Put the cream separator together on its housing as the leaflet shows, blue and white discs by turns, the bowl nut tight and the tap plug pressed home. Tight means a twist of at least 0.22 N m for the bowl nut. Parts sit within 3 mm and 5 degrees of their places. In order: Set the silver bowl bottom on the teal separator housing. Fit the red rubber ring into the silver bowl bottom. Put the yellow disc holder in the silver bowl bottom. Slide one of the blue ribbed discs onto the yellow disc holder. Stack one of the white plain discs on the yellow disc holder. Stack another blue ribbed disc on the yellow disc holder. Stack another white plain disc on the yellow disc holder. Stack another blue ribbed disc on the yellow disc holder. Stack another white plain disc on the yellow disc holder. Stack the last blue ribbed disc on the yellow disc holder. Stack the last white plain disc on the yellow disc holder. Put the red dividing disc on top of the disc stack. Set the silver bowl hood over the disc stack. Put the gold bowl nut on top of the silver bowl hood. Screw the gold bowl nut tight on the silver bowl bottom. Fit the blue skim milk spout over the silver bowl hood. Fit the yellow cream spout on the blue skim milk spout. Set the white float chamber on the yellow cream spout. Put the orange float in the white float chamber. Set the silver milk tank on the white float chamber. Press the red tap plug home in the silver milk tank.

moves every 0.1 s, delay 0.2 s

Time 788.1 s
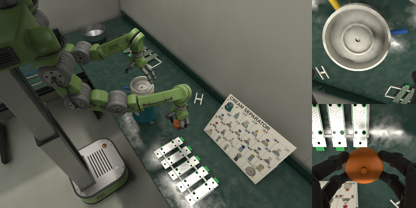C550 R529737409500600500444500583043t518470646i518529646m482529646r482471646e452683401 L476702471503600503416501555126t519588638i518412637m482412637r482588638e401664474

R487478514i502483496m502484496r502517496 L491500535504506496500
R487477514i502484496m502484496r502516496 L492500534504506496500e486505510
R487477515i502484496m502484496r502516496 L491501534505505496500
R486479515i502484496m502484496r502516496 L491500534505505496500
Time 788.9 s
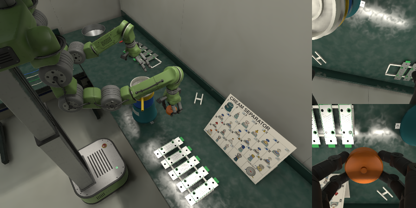C550 R519720421500600500444500583043t518470646i518529646m482529646r482471646e446678405 L469703501515598513427502568126t519588638i518412637m482412637r482588638e389670482

R486480515i502484496m502484496r502516496 L490503534504505496500
R485481516i502484496m502484496r502516496e492483504 L490502534504506496500
R484483517i502484496m502484496r502516496 L491501534505506496500
R483485518i502484496m502484496r502516496 L492501533505505496500
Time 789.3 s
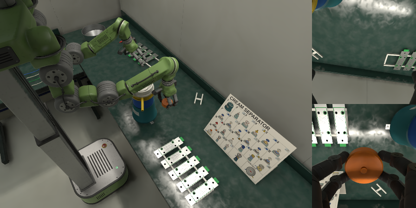C550 R513711427500600500444500583043t518470646i518529646m482529646r482471646e442673407 L466704515522596518433502574126t519588638i518412637m482412637r482588638e383673486

R482488519i502484496m502484496r502516496 L492501533505505496500
R481491519i502484496m502484496r502516496 L491501534505506496500
R481493519i502484496m502484496r502516496 L491501531504505496500
R481496518i502484496m502484496r502516496 L492500524503504496500
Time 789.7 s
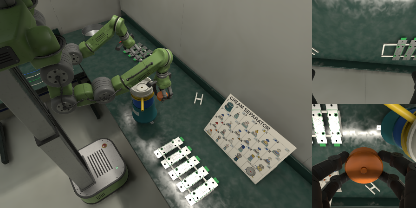C550 R506706435500600500444500583043t518470646i518529646m482529646r482471646e438668408 L463704529529593522440500580126t519588638i518412637m482412637r482588638e379676489

R480498517i502484496m502484496r502516496 L494500516
R480498517i502484496m502484496r502516496 L496500507502501499500
R480499518i502484496m502484496r502516496
R480500518i502484496m502484496r502516496
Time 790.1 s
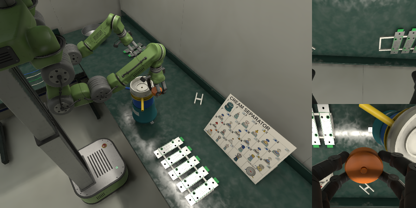C550 R498704442500600500444500583043t518470646i518529646m482529646r482471646e434668410 L461705538534591523444500583126t519588638i518412637m482412637r482588638e376679491

R481500517i502484496m502484496r502516496 L500499499
R481500517i502484496m502484496r502516496
R481499518i502484496m502484496r502516496
R480499519i502484496m502484496r502516496
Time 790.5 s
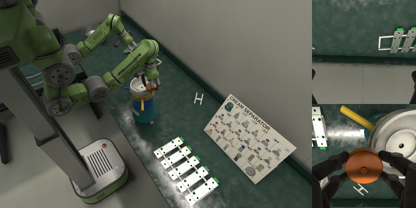C550 R491704450500600500444500583043t518470646i518529646m482529646r482471646e430669411 L461704538534591524444499583126t519588638i518412637m482412637r482588638e376679491

R480498519i502484496m502484496r502516496
R480498519i502484496m502484496r502516496
R481499518501500500500i502484496m502484496r502516496
R482501517i502484496m502484496r502516496
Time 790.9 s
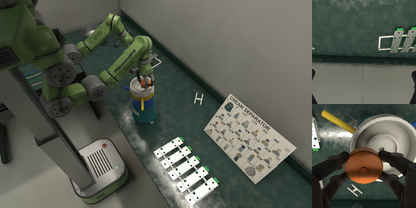C550 R483704458500600500444500583043t518470646i518529646m482529646r482471646e427669413 L461705538534591524444499583126t519588638i518412637m482412637r482588638e376679491

R485503513i502484496m502484496r502516496
R491507507i502484496m502484496r502516496
R496508503i502484496m502484496r502516496
Ri502484496m502484496r502516496
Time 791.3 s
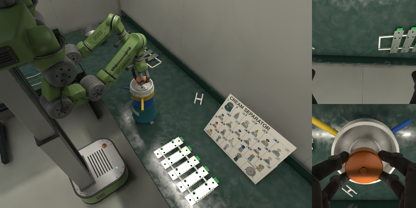C550 R476705464500600500444500583043t518470646i518529646m482529646r482471646e425670414 L461705538534591524444499583126t519588638i518412637m482412637r482588638e376679491

Ri502484496m502484496r502516496e500497500
Ri502484496m502484496r502516496
Ri502484495m502484496r502516495
Ri502484495m502484496r502516495
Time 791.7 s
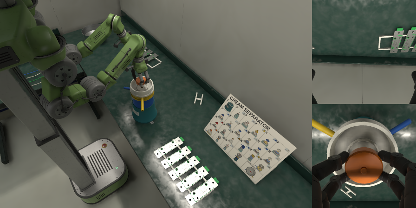C550 R476707465500600500444500583043t518470646i518529646m482529646r482471646e424672414 L461705538534591524444499583126t519588638i518412637m482412637r482588638e376679491

Ri502484496m502484496r502516496
R499500499i502483496m502484496r502517496
R499501499i502483496m502483496r502517496
R500502499i502483495m502483495r502517495 L500499498
Ri502483495m502483495r502517495
R499500499i502483496m502483496r502517496
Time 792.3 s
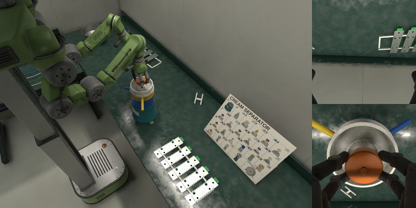C550 R476707465500600500444500583043t518470646i518529646m482529646r482471646e424671414 L461705538534591524444499583126t519588638i518412637m482412637r482588638e376679491

Ri502483496m502483496r502517496
Ri502483496m502483496r502517496
R499501499i502483496m502483496r502517496
R500504498i502483496m502483496r502517496 L499500500
R500507498i502483495m502483495r502517495
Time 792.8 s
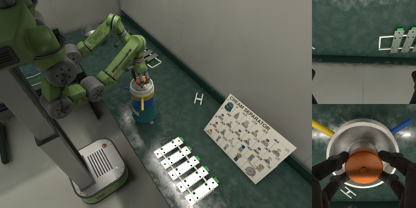C550 R476708465500600500444500583043t518470646i518529646m482529646r482471646e424672414 L461704538534591524444499583126t519588638i518412637m482412637r482588638e376679491

R500509499i502483495m502483495r502517495
R499510499i502483496m502484496r502517496
R499509499i502483496m502484496r502517496 L499499499
R500508499i502483496m502484496r502517496
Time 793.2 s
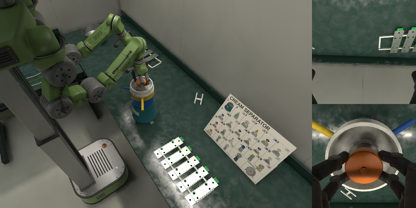C550 R476710464500600500444500583043t518470646i518529646m482529646r482471646e424674414 L461705538534591524444499583126t519588638i518412637m482412637r482588638e376679491

R500508499i502483495m502484496r502517495e500502499
R499506499i502483495m502484496r502517495
R499503499i502483496m502484496r502517496
Ri502483496m502484496r502517496
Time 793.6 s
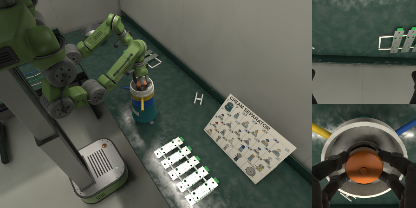C550 R477714464500600500444500583043t518470646i518529646m482529646r482471646e424676413 L461705538534591524444499583126t519588638i518412637m482412637r482588638e376679491

Ri502483496m502484496r502517496
Ri502483495m502484496r502517495
Ri502483495m502484496r502517495
R499500500i502483496m502484496r502517496
Ri502483496m502484496r502517496
R499500500i502483496m502484496r502517496
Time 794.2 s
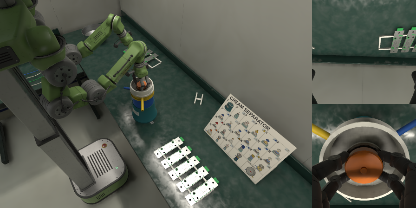C550 R477715464500600500444500583043t518470646i518529646m482529646r482471646e424677413 L461705538534591524444499583126t519588638i518412637m482412637r482588638e376679491

Ri502483495m502484496r502517495
Ri502483495m502484496r502517495
Ri502483496m502484496r502517496
Rt500506499i501491498m501491498r501509498
Rt500501500i500499500m500499500r500501500
Rt500499500i500501500m500501500r500499500
Rt500499500i500501500m500501500r500499500
Rt500498500i500502500m500502500r500498500
Rt500497500i500502500m500502500r500498500
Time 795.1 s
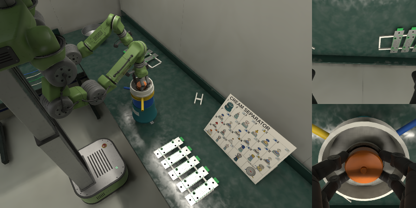C550 R477716465500600500444500583046t519469647i518531646m482531646r482469646e424677413 L461705538534591524444499583126t519588638i518412637m482412637r482588638e376679491

Rt500496500i500504500m500504500r500496500
Ri500503500m500503500r500497500
hold
hold
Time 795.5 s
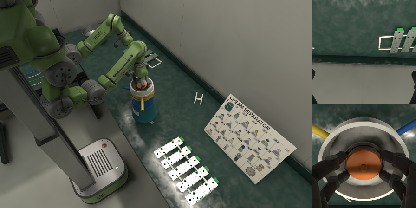C550 R477716465500600500444500583053t519465647i518534646m482534646r482466646e424677413 L461705538534591524444499583126t519588638i518412637m482412637r482588638e376679491

Ri500501500m500501500
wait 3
R499493499t500501500i500499500m500499500r500501500 L499496500t500494504i500504503m500502503r500494504
R499487499t500505499i500492499m500493499r500507499 L499492500t500488507i500509506m500508506r500489507
R499483499t500502500i500498500m500498500r500502500 L499490499t500487507i500511507m500511507r500488507
R500484500t500505500i500494500m500494500r500506500 L499491499499500499500t500490505i500511507m500513507r500488506
R503485501501500499500t500499501i500502501m500502501r500498501 L499494499t500494502i500510504m500512504r500489503
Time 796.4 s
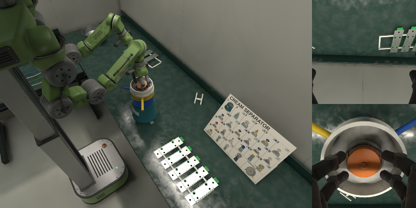C550 R477713464500600500444500583052t519466646i518534646m482534646r482467646e424675413 L461703538534591524444499583126t519582642i518416640m482414640r482583641e376678491

R506487504502500497500t500499500 L499497499500500500500t500496501i500511502m500511502r500490501
R512488507504500494500 Lt500496500i500511501m500511501r500489500
R518490511506500491500m500501500r500499500 Lt500495500i500512500m500512500r500488500
R522492512507500490500 Lt500494500i500512500m500512500r500488500
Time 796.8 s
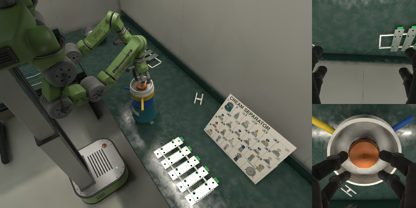C550 R478707465502600502444500583048t519468647i518532647m482532647r482468647e425672414 L461701538535591523444500583126t519571647i518430647m482430646r482568647e377677492

R522493513507500489500 Lt500490500i500511500m500512500r500488500
R523494513507500489500 Lt500490500i500511500m500512500r500488500
R523494512507500489500 Lt500491500i500511500m500512500r500488500
R523493511508500489500 Lt500492500i500511500m500512500r500488500
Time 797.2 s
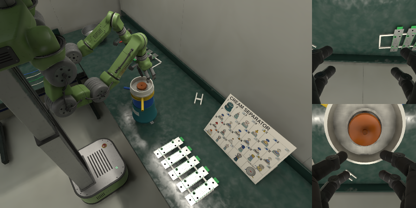C550 R487704471515598510444500583050t519467646i518533647m482533647r482467647e428676417 L461701538535591524444500583102t519563647i518444647m482445646r482554647e377677492

R522493511508500489500 Lt500491500i500512500m500512500r500488500
R518494509506500491500 Lt500491500i500512500m500511500r500495500
R513496507504500493500 Lt500490500i500505500m500505500r500495500
R507498503503500496500 Lt500490500i500505500m500504500r500496500
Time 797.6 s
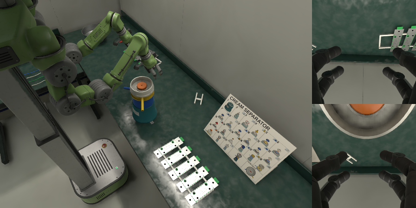C550 R498701476529594520444500583050t519467646i518533647m482533647r482467647e430681419 L461701538535591524444500583077t519551647i518458647m482459646r482539647e377677491

R502499501 Lt500490500
Lt500499500i500505500m500504500r500496500
Lt500494499i500512498m500512498r500488498
Lt500496500i500501500m500501500r500499500
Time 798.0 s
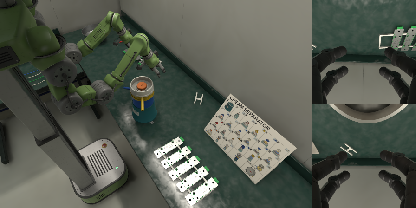C550 R502700478534591524444500583050t519467646i518533647m482533647r482467647e431683419 L461701538535591524444500583057t519538647i518465647m482466647r482534647e377677492

Lt500493499i500505499m500505499r500495499 B502502505
L499500500t500499500i500495501m500494501r500506501 B505505514
B508510525
B511514535
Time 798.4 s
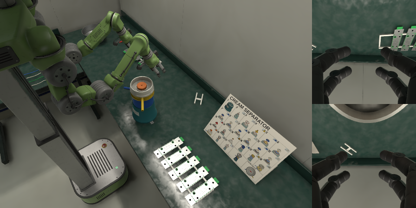C550 R501700479534591524443499582050t519467646i518533647m482533647r482467647e431683419 L461701538535591524443500582045t519533646i518471646m482471646r482528646e377677492

Lm500498500 B514518544
Li500499500 B517521553
B519525561
B521528568
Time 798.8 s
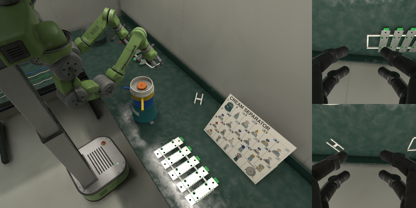C550 R497700498532591528436499577050t519467646i518533647m482533647r482467647e432683433 L450701554532591527436500577049t519533646i518468647m482467647r482533647e371677500

B523530574
B524532578
B524534582
B525535584
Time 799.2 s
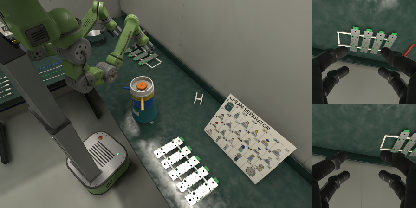C550 R481700537526591533422499563050t519467646i518533647m482533647r482467647e429683460 L425701583526591533422500563049t519533646i518467647m482467646r482533647e357677514

B526535585
B526534584
B524533582
B523532578
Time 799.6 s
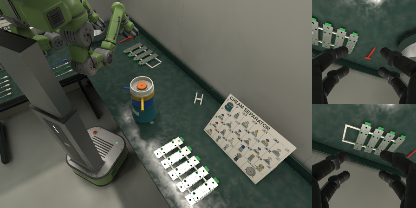C550 R450700580518591538410499543050t519467646i518533647m482533647r482467647e419683493 L385701611518591538410500543049t519533646i518467647m482467646r482533647e336677528

B523531574
B521528568
B519525562
B517521554
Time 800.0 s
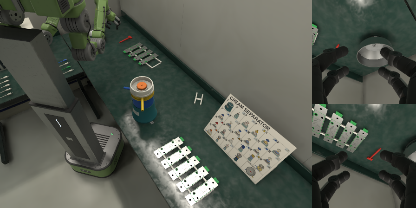C550 R413700613509591541402500521050t519467646i518533647m482533647r482467647e403683520 L342701628509591541402500521049t519533646i518467647m482467646r482533647e313677536

B514518544
B511514535
B508510525
B505505515
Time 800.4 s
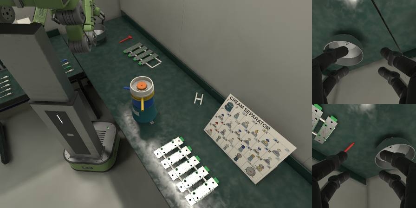C550 R382700630502591542400500505050t519467646i518533647m482533647r482467647e387683537 L310701634503591542400500506049t519533646i518467647m482467646r482533647e297677538

hold
hold
hold
hold
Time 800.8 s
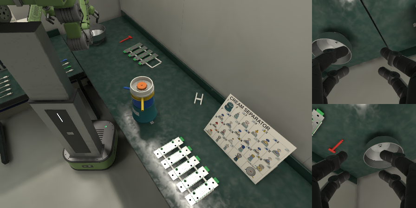C550 R372700634500591542400500500050t519467646i518533647m482533647r482467647e382683542 L300701635501591542400500500049t519533646i518467647m482467646r482533647e292677539

hold
hold
hold
hold
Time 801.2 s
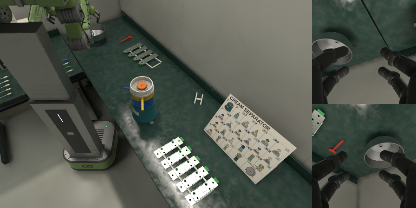C550 R374700634500591542400499500050t519467646i518533647m482533647r482467647e382683542 L301701634500591542400500501049t519533646i518467647m482467646r482533647e292677539

hold
hold
B506497501
B517492502
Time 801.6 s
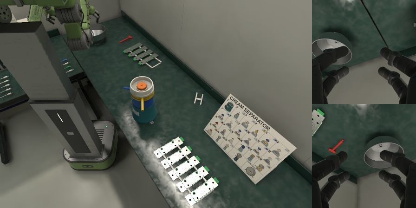C550 R373700634500591542400500500050t519467646i518533647m482533647r482467647e382683542 L301701635500591542400500501049t519533646i518467647m482467646r482533647e292677539

B529486503
B537482503
B540481504
B537482504
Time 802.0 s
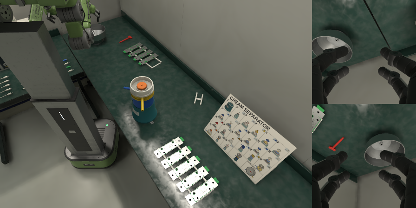C550 R375699639500590543400500500050t519467646i518533647m482533647r482467647e385683549 L302700639500590543400500500049t519533646i518467647m482467646r482533647e295677545

B528487503
B514493501
hold
hold
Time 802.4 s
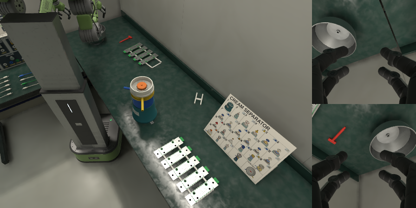C550 R382702658499591541400499499050t519467646i518533647m482533647r482467647e392683564 L310702657499591541400500499049t519533646i518467647m482467646r482533647e301677559

hold
hold
hold
hold
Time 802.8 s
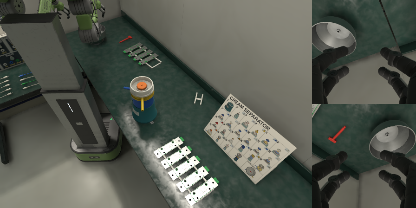C550 R381699654499590543400500499050t519467646i518533647m482533647r482467647e392683564 L309700654500590543400500499049t519533646i518467647m482467646r482533647e301677559

hold
hold
hold
hold
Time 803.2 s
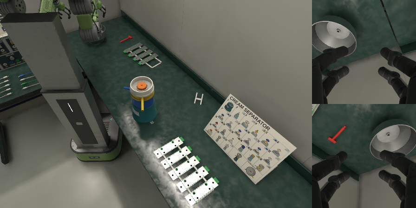C550 R382701658499591542400499499050t519467646i518533647m482533647r482467647e392683565 L310702657499591541400500499049t519533646i518467647m482467646r482533647e302677560

R499500499 L499500499
R500505501e500504502 L500505501e500504503
R501512502e500511501 L501511502e500511502
R501517500e500518501 L501517500e500518501
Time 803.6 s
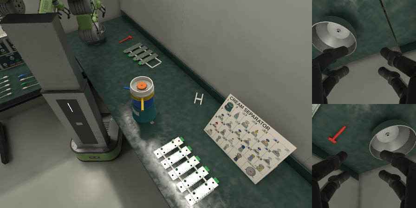C550 R381700656499591542400500499050t519467646i518533647m482533647r482467647e392683565 L309701655500591542400500499049t519533646i518467647m482467646r482533647e302677560

R501521498e500522500 L500521498e500522500
R500525497e500525499 L500526497e500525499
R500527498e500525500 L500527498e500525500
R500526499e500525501 L500526499e500525501
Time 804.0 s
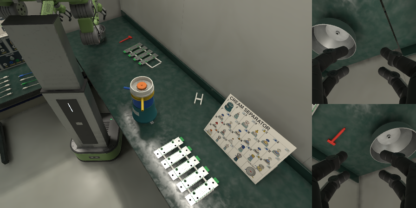C550 R382707657499591542400499499050t519467646i518533647m482533647r482467647e392690564 L309708656500591542400500499049t519533646i518467647m482467646r482533647e302684560

R500523499e500523501 L500523500e500523501
R500522500e500522501 L500522499e500522501
R500521499e500521501 L500521499e500522501
R500521499e500522501 L500521498e500522501
